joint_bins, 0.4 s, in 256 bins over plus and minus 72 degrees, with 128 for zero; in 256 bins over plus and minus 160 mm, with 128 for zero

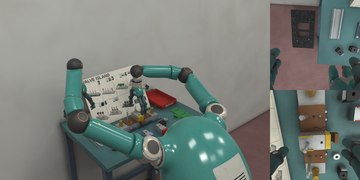R joints 137 49 -75 88 109 -100 -108, 512 -40 117, 0 1 -100, -100 0 0, 102, tips 0 -60 146, 12 59 147, -12 59 147. L joints 169 86 -104 84 -61 115 -57, 470 346 261, 0 0 -100, 0 -100 0, 126, tips 0 75 145, 12 -74 147, -12 -74 147. Torso joints 321. Base. Camera -750 920 1007, 72 -54 -44, -61 -79 -3

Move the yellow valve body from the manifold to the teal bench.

122 128 127 133 124 133 130 142 128 135 128 128 114 128 128 114 128 128 128 128 128 128 128 128 255 128 128 128 128 128 128 128 128 128 128 128 128 128
